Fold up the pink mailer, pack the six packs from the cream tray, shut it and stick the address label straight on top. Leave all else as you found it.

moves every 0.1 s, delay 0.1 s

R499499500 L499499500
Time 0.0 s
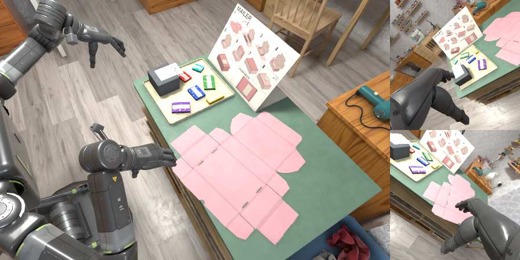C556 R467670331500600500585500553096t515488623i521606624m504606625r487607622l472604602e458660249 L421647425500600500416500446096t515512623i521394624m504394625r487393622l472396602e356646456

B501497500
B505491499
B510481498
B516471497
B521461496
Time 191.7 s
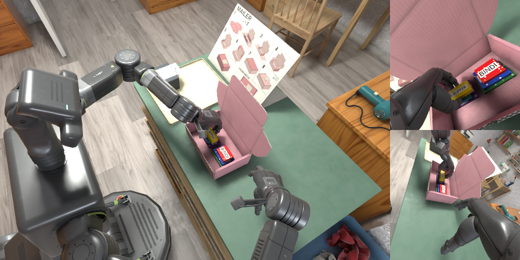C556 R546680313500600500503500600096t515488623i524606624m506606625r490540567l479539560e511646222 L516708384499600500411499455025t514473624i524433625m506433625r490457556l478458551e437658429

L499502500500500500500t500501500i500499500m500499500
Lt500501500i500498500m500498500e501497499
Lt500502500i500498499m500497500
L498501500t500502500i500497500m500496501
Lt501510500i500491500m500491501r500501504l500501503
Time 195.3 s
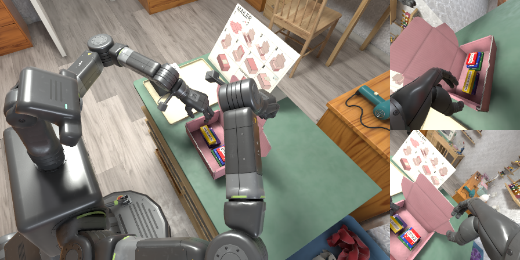C556 R543641359505600504577493564038t515520624i523573626m506574625r490540567l479539560e518618262 L504693394513599508408508539041t515481624i524425625m506425625r490460566l478461560e412651442

R503494555501517498500t500501500i500499500m500499500l501500500 L492502505506542496500
R504499553500511499500l501500500e482495562 L492501505506542495500
R504502543500506500500l500500501e483499551 L493501504505536496500
R502502523t500499500i500501500m500501500 L497500501503522498500
R501501505501501499500 L499499499
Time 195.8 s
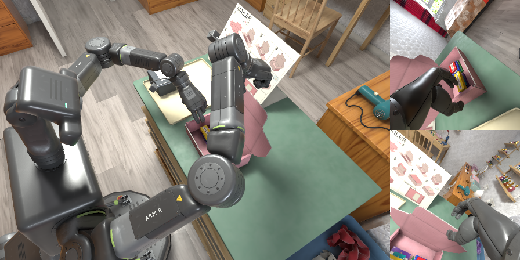C556 R545640386507600503589492545035t515521624i524572626m506572625r490540566l479539560e510612294 L501694397524597505454507589041t515481624i524425625m506425625r490460566l478461560e408654443

hold
hold
hold
hold
hold
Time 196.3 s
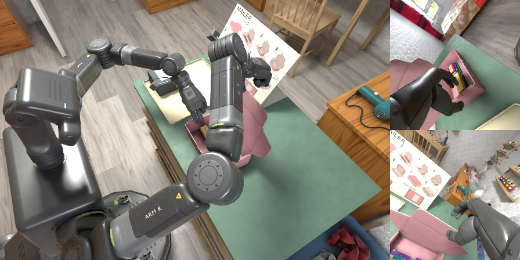C556 R545640386508600504589491545036t515521624i524572625m506572625r490540566l479539560e510613296 L501694397524597505457507590041t515481624i524425625m506425625r490460566l478461560e409655443

hold
L500499498
hold
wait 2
R501509498 L500508499
R502520498 L500516498
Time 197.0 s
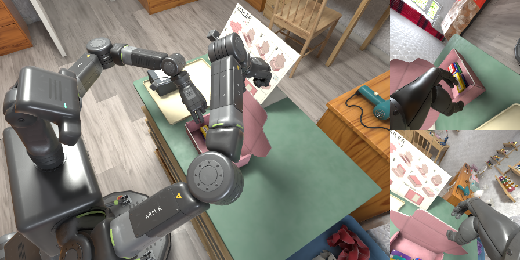C556 R545640386508600504589491545036t515521624i524572625m506572625r490540566l479539560e510613296 L501695397524597505457507590041t515481624i524425625m506425625r490460566l478461560e409655443

R501526497500499501500 L500522498
R499523497 L500519498
R498513498 L500512498
L499503498
hold
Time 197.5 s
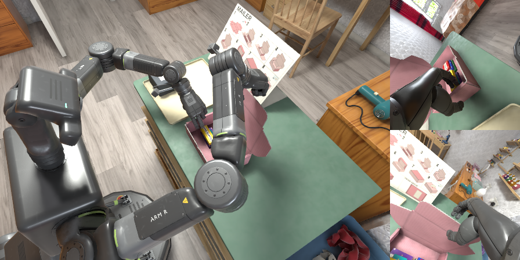C556 R545651386507600504589492546036t515521624i524572625m506572625r490540566l479539560e513618294 L502704396524597505457507590041t515481624i524425625m506425625r490460566l478461560e409659442

Rt500503500i500497500m500497500 Lt500496500i500503500m500502500
R500499498t500505500i500495500m500495500 Lt500494500i500505500m500505500
Rt500505500i500495500 Lt500494500i500505500
Rt500504500i500495500m500495500 Lt500495500i500505500m500505500
Rt500504500i500495500m500495500 Lt500496500i500505500m500504500
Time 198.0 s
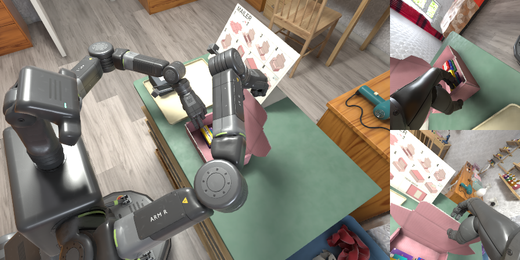C556 R545651386508600504589492545028t515525624i524568625m506568625r490540566l479539560e513618294 L501704396524597505457507590032t515476624i524429625m506429625r490460566l478461560e409659442

Rt500504500i500495500m500495500 Lt500496500i500505500m500505500
Rt500504500i500495500m500495500 Lt500496500i500505500m500505500
Rt500504500i500495500m500495500 Lt500496500i500505500m500505500
Rt500504500i500494500m500495500 Lt500496500i500506500m500505500
Rt500504500i500494500m500495500 Lt500496500i500506500m500505500
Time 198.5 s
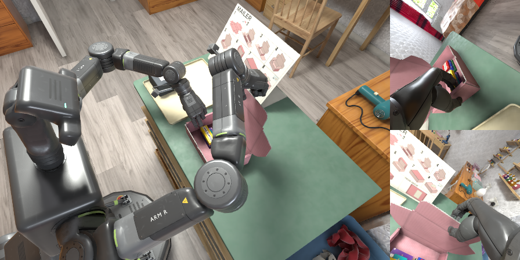C556 R545651386508600504589492545014t515531624i524561626m506561625r490540566l479539560e513618294 L501704396524597505457507590019t515470624i524437626m506436625r490460566l478461560e409659442

Rt500504500i500494500m500495500 Lt500496500i500506500m500505500
Rt500504500i500494500m500495500 Lt500495500i500506500m500505500
Rt499505500m500495500 Lt500495500i500503500m500505500
Rt499505500i500497499m500496500 Lt499500500i500501499m500505500
Rt500507498i499495498m500497498l500500499 Lt500492497i499507497m500503498
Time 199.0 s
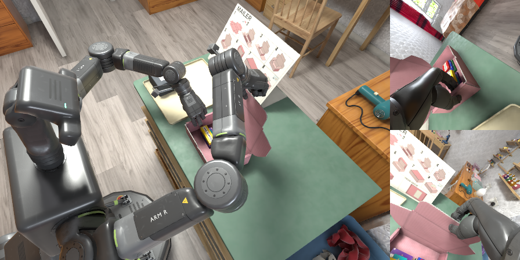C556 R545651385508600504589492545001t515536625i524553626m506553626r490540566l479539560e513618294 L501703396524597505457507590007t515465625i524443626m506443626r490460566l478461560e409659442

Rt503522490i496487494m499490493r500500498l500500498 Lt502475490i497515494m499510494r500500497l501500498
Rt505536480i494480491m498483489r500500497l501500497 Lt505462480i495521491m498516490
Rt506539477i494478489m498482488r500500497 Lt506459477i494522490m498518489r500500497l501500497
Ri494478489m498481489r500500497l501501497 Lr500500497
Rr500500497 Li493522489r500500497l501500497
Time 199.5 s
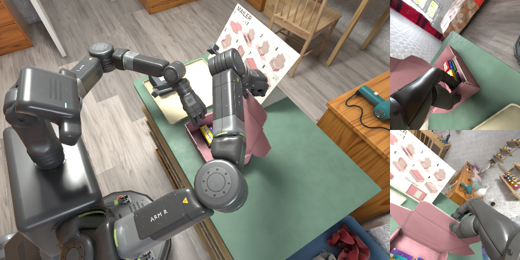C556 R545651386507600504589492545000t515540624i524551626m507551624r490540563l479539557e513618294 L502704396524597505456507590003t516463624i525445626m509445624r490460563l479461557e409659442

Rr500500497l501500498 Lr500500497
Rm498481488r500501497l500500498 Lr500500497l500500498
Ll500500498
Rr500501497l500500498 Lr500499497l500500498
hold
Rr500501498l500501498 Ll500499498
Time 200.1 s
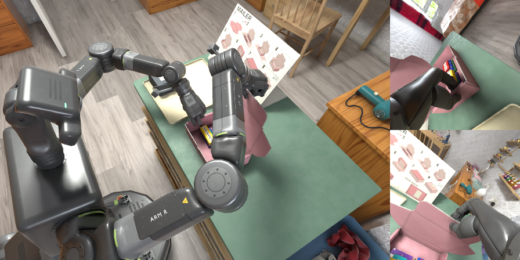C556 R545651386508600504589492545000t515539624i524551626m506551625r490541558l479540553e513618294 L501704396524597505456507590003t516463624i525445626m507445624r490459558l479461553e409659442

R499498498 L500498498
R499498497 Li493523489r499499499l500499499
Rr500501499l500501499 L500498498
L500498498
Lt506460477r500498499l500499500
hold
R495498496503501494500
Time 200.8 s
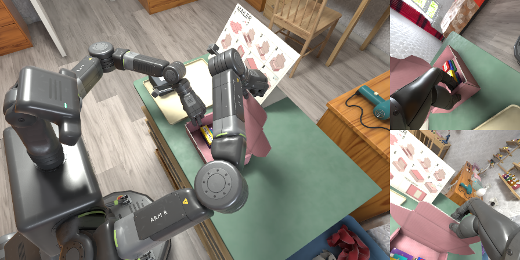C556 R545651385508600504589492545000t515539624i524551626m506551625r490542556l478542551e513618293 L502703396524597505457507590003t516463624i525445626m507445624r490458556l478459551e409659442

R487499492509501483500
R478500487513500474500e505492472
R471502484514499472500e503492476
R469505484514499472500
R472508486515500472500
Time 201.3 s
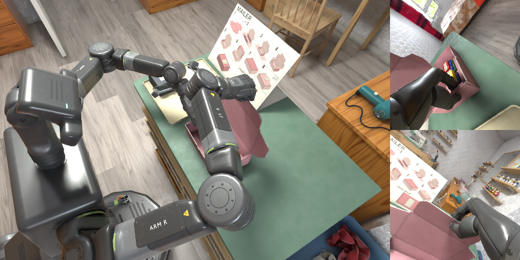C556 R539651382537591518581459541000t516540624i524551626m506551625r490542556l478542551e515615284 L502703396524597505457507590003t516463624i525445626m507445624r490457556l478458551e409659443

R477513488514500472500
R483514491513500474500e502512515
R489515493510500481500i493477488r499501500e501511517
R495515496505500490500
R499516499
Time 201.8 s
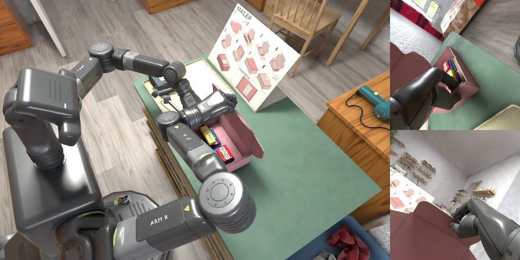C556 R529654377572559537553419526000t515540623i524551626m506552625r490543556l478542551e516618286 L502704396524597505457507590003t516463624i525445626m507445624r490457556l478458551e410659442

R502518500
R501521499t503520492i497487495m499489494
R496525498t500501500i501500500m500500501
R494526497t500500499i500501500m500501501
R496525499t500501499i500502500m501502500e501510509
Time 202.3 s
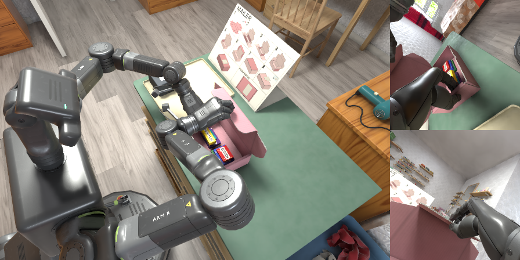C556 R528660377574556538550417525000t515537624i524552626m505552625r490543556l478542551e517623289 L502704396524597505457507590003t516463624i525445626m507445624r490457556l478458551e410659442

R500522501t500502499i499500499m500499499
R503520502t500503498i499500498m500498498
R504518503t500498499i499507499m500503498r500498503l501499503
R506515503t500496499i500511499m500503497r500499503l500499503
R505511502t500495499i499509498m500501496r500498506l501498506
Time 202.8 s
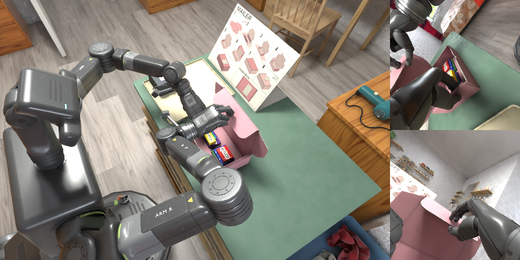C556 R528669377574556538550417525015t515532624i524560626m506564627r490543556l478541551e517628292 L502703396524597505456507590003t516463624i525446626m507445624r490457556l478458551e410659442

R503506501t500497500i499503499r500500504l500499504
R500499499t500501500i500498500m500496498r500500503l500500503
R497490497i500497501m500494499r500500502l500500502 Lt507460477i493524488m498517490
R497481497i500497500r500500502e498486495
R501476499i500497500m500495500r500500502
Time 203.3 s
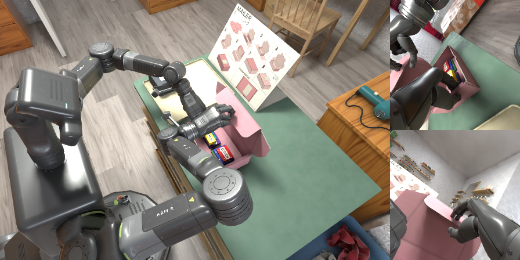C556 R528669377573557538550418526022t515529624i524566625m506567624r490541563l478540557e517628292 L502703396524597505456507590003t516463624i525446626m506445624r490457556l478458551e409659443

R503479500r500500502l501500501
hold
R501497499r500499501
Rm500499501l500499501
R500499499m500500501r500499501
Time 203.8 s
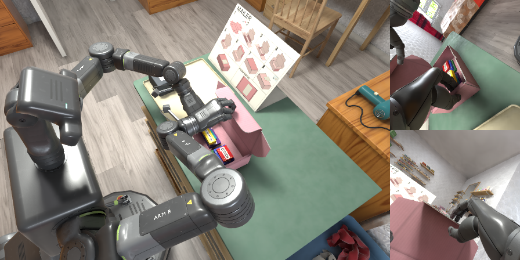C556 R528662377573557537551418526018t515530624i524564626m506563624r490541565l479540559e517623290 L502703396524597505457507590003t515463624i524446626m504445624r490457556l478458551e410659443

hold
hold
R487489490m500501500 Lt504478491i497513495m501509496
R478481478500499502500t500497500i500503499m500504500e499486487 L499496499t500499500i500501500m500501500
R490482462502494512500t500493501i500508500m500509500e505484451 L497481498t500501500i500499500m500499500e500498500
R510492450505489522500i500507500m500507500e509493412 L494465499500499500500t500501500i499498500m499499500e497483502
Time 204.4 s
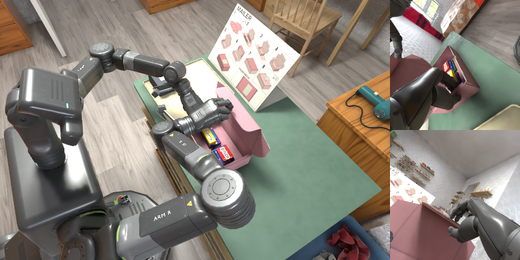C556 R524659374572558537552419526020t515529624i524564625m506564625r490540566l478539560e516621288 L502703396524597504457507590005t515464624i525445626m505444625r490457556l478458551e409659443

R523500443506487528500t500495500e505508386 L495464503494491503500t500501499i499498499m499498499
R526504442506486529500e492521381 L497471510486480508500t500502499i500498499m499498499
R528506447505486529500e478526392 L497481516481473512500t500507499i500490499m500491499r500502504l501502502
R531507453505486529500e470526410 L496483521478469513500t500512500i500486500m501485500r500501503l501503503
R535507460507487529500e470521434 L496485522477467513500t500510501m502489501r500502507l500502505
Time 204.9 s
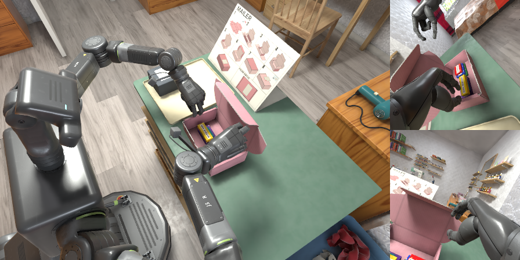C556 R532660348531578554576445534034t515522624i524571625m506571625r490540566l478539560e515625237 L499689399515599494436515576014t515469624i524440625m504439624r490457557l478459552e405653444

R543507472512494530500 L499485523475464514500t500505501r500500504
R551508485515502532500 L502485523473462515500r500500504l500500502
R554511496514505531500 L507484525474465511500r500500502l501500502
R553510503514506529500e515513517 L512481527476468506500r500500502e492499501
R539506504511505522500e515520516 L518479527476469502500e492495501
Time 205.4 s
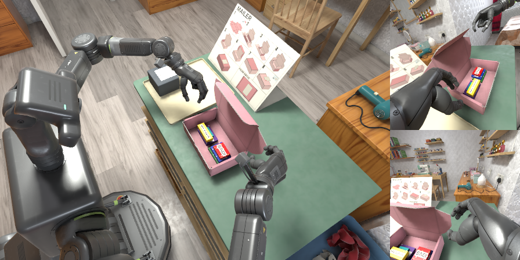C556 R553664336486568571593484534034t515522624i524571625m506571625r490540566l478539560e508631221 L500681410508590457402516515034t515478625i524429626m506428625r490459563l478461557e396652446

R519504501506503512500 L525477529474466501500r500501501l500500502e497493500
R503499500 L531475530473464500500r500501501e503491500
L532474530473463500500
L526481523478471500500r500500501
L514488511488485499500r500500501
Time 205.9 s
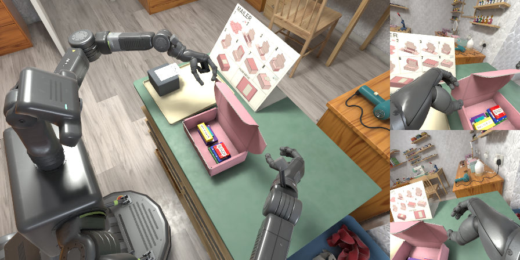C556 R563666338477557579596500529034t515522624i524571625m506571625r490540566l478539560e512637225 L514669424540564435413505452034t515478625i524429626m506428625r490459565l479461559e395648446

L504497502
hold
L499499499501500500500
hold
hold
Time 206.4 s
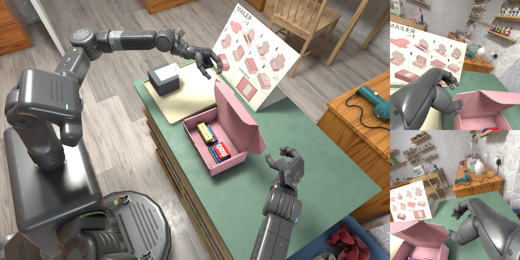C556 R563666338477557579596500529034t515522624i524571625m506571625r490540566l478539560e512637225 L519666427549557434420500440034t515478625i524429626m506428625r490459566l479461559e396647446

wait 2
R499499500 L498499500
R498500501
hold
L499499500
hold
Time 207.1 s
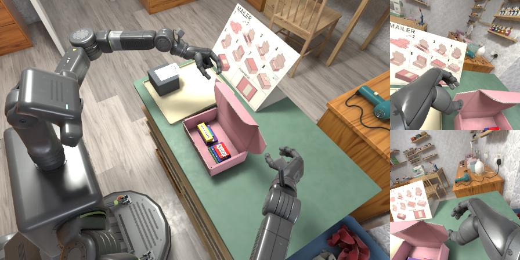C556 R563666338477557579596500529034t515522624i524571625m506571625r490540566l478539560e512637225 L518666427549557434420500440034t515478625i524429626m506428625r490459566l479461559e396647446

hold
R495502508 L503507499
R490505518 L507515497
R488508523 L511518491
R489509523500501500500 L511515487500501500500t500496500i500504500m500503500
R491512522 L507508489t500494500i500506500m500505500
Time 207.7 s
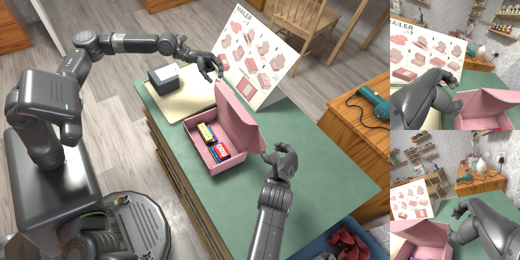C556 R560668344477557579596500529034t515522624i524571625m506571625r490540566l478539560e514635229 L521671426549557434420500440034t515478625i524429626m506428625r490459566l479461559e399649445

R492513521 L502502494500500500500t500494500i500506500m500505500
R494509513e506499514 L499499499t500494500i500506500m501505500
R497503505e502497506 Lt500495500i500506500m501505500
Re501499503 Lt500495500i500506500m500505500
Rt500502500i500498500m500497500 Lt500495500i500506500m500505500
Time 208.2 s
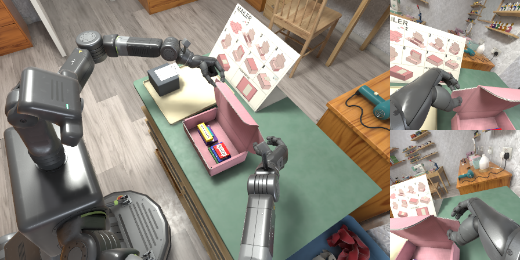C556 R557674352477557579596500528034t515522624i524571625m506571625r490540566l478539560e516635235 L523674423548557434419500441020t515470625i524437626m506435625r490459566l479461559e401649445

Rt500505500i500495500m500495500 Lt500495500i500506500m500505500
Rm500495500 Lt500495500i500507500m500505500
Rt500504500i500495500m500495500 Lt500494500i499507500m500506500
Rt500503500i500495500m500495500 Lt500494500m500506500
Rt500503500i500495500m500495500 Lt500499499m500506499
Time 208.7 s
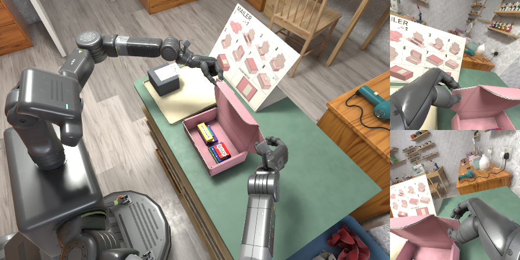C556 R558673352477557579596500528025t515526624i524566625m506566625r490540566l478539560e517635235 L523674423548557434419500441004t515463625i524446626m506443626r490459566l479461559e401649445

Rt500504500i500495500m500495500 Lt501492497i499506498m500502498r500500499
Rt500504500i500495500m500495500 Lt501485495i498509497m499503497r500500497l501499498
Rt500504500i500495500m500495500 Lt502479492i497510496m499505496
Rt500504500i500495500m500495500 Li497510496r500500497l501500497
Rt500504500i500495500m500495500 Li497511496m500506497r500500497l500500498
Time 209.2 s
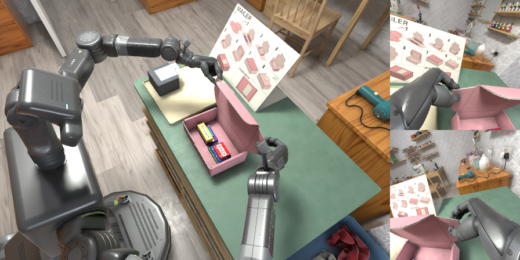C556 R558673352477557579596500528011t515532624i524558626m506558625r490540566l478539560e517635235 L523674423548557434419500441000t515461625i524448626m506447624r490459564l479460558e401649445

Rt500504500i500494500m500495500 Lr500500497l500500498
Rt500504500m500496500 Lt502482493r500500497l500500498
Rt500504500
Rt500503499i499497499m500498499 Lt502481493r500499497l500499498
Rt501509497i498495498m499495497r500500498l501501498
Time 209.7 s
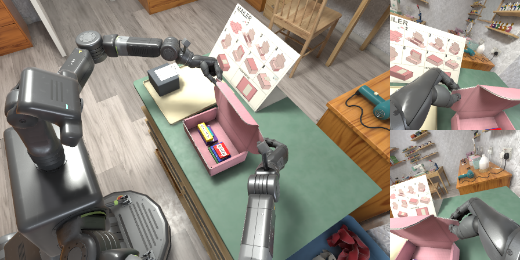C556 R558673352477557579596500528001t515537625i524552626m506552626r490540566l478539560e517635235 L523674423548557434419500441000t515461625i524448626m507447624r490460560l479461554e401649445

Rt502515494i498492496m499492495r500500497 Lr500499497l500499498
Rt502517493i498492496l501501497
Ri498491497m500492496r500500497
Rt501516494r500500497l501500498 Lm499505498r499499499l500499499
Rr500500497l500500498
Rr500500497l500500498
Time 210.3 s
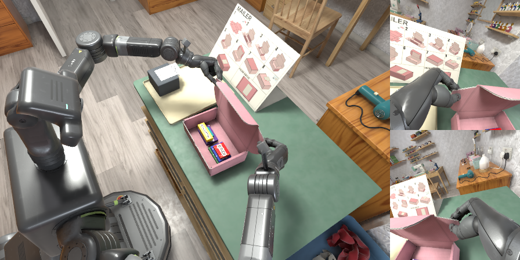C556 R558674352477557579596500528000t515538624i524551626m507551625r490540562l479540556e517635235 L523673423548557434419500441000t515461625i524449626m507447624r490458556l478459552e401649445

R499498499
Rr500501497l500501498
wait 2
R495499498499507500500t502516494r500501498l500501498 L496499498500493500500
R492499497499514500500e501518496 L493500495500486500500
R491499497500518500500 L490499493500482500500
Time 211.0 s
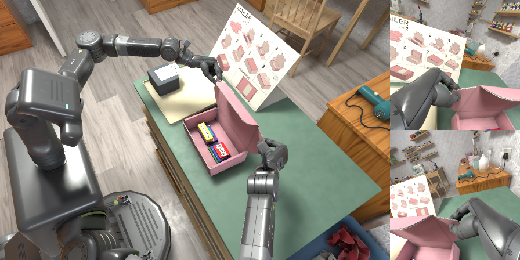C556 R557673352479558579597500525000t515538624i524550626m507551625r490541557l478541552e516636234 L523674423550557435421500438000t515461625i524449626m506447625r490458556l478458551e400648445

R491499498501521500500i498492497r500502499 L491500492500479500500e497507500
R490499499500524500500 L492500492500475500500
R487498499500527500500 L492500491500473500500
R484498501500528500500 L491499487500471500500
R481498503501527499500i497493497m498490495e512497541 L491499483501472499500
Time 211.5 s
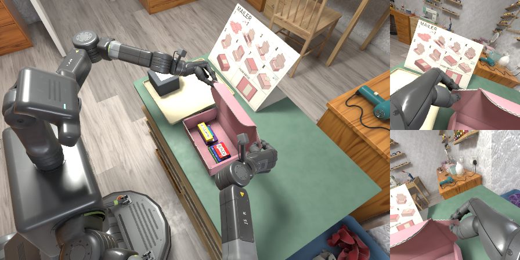C556 R554673351511558581599500486000t514538624i524550626m507552626r490543556l478542551e518642237 L519673421571558459450499413000t514461625i524449626m506446625r490458556l478458551e399650445

R479498506500522499500e511497543 L492498479501477499500
R477498509500517500500e509503543 L494498477500483500500t505481493r500499500
R477499512500514501500e508509543 L497499475500487500500
R477499515500512500500 L500499472500489500500e537498488
R481500519499509500500 L503500472500491500500
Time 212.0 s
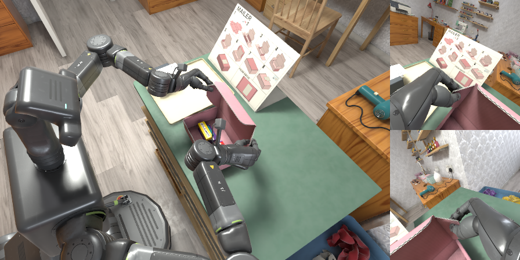C556 R546672352541557571587500450000t515539623i524551626m507551625r490543556l478542551e523644256 L516673413581557489486500401000t515460625i524447626m506447624r490457556l478458551e412652442

R482501517499506500500t503516494i497489495m499493496 L502501474501493500500t501481493m500503499
R479506507 L493506478500497501500
R475510499t500516494i497487495 L485511480
R473515495 L480516481499504501500t498481493i496517494e495507502
R474520494499495501500 L479521482500506502500
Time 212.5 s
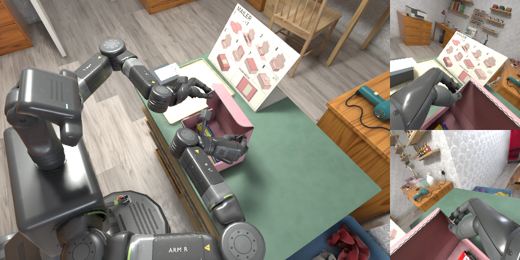C556 R539673356550557566580499440001t518538624i525556627m506552625r490543556l478542551e524646269 L514673406583556500500500400001t518461625i525443627m507447625r490457556l478458551e423653438

R476524494499493502500 L481525483500507503500
R479527495499492502500 L484527485499508503500
R483528496498492502500t499515495 L488527487499509503500e486519504
R486528496498492503500e499519490 L490528490499509503500t501483493e483524503
R490527495498492503500e498524485 L491527492499509503500e480526503
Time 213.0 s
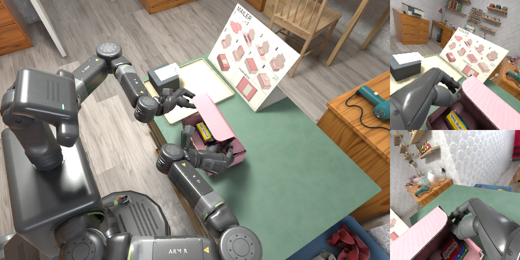C556 R527683350547555569583499444003t517537624i526557627m506552626r490543556l478542551e524652268 L503683400583556496494501400002t515460625i527440628m507445626r490457556l478458551e417659440

R493525495498492502500t500517494i495484494m499493497e497525483 L492524494499508502500e479522503
R496517496e497519486 L495516496e485513502
R498510498e498512491 L498509497
Lt503480493i493520493m499505498
hold
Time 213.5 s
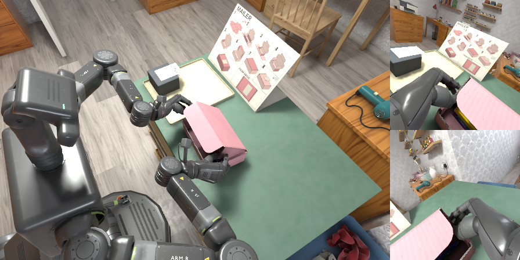C556 R524691348542556572586499450003t515535625i526556627m505551625r490543556l478542551e523662262 L499691400583555490488501401003t514463625i527442628m507446626r490457556l478458551e410667441

L501503498500503503500
hold
hold
R500499499500500500500t502519493i495484494m500495498
hold
